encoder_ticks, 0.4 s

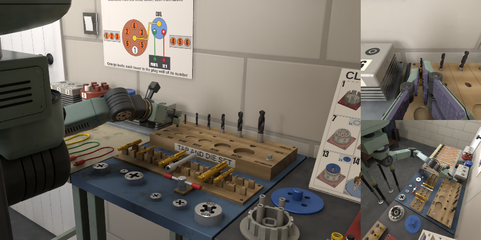R joints -86 74 83 120 144 47 -45, 830 190 73, 94 1 -35, 1 -100 -1, 5. Torso joints 618. Base. Camera -40 -521 416, 75 59 -30, 62 -78 1
1067,2893,2997,3417,3687,2579,1532,5,618,0,0,2048

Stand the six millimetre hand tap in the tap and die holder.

1065,2887,3004,3417,3698,2575,1530,16,619,0,0,2048
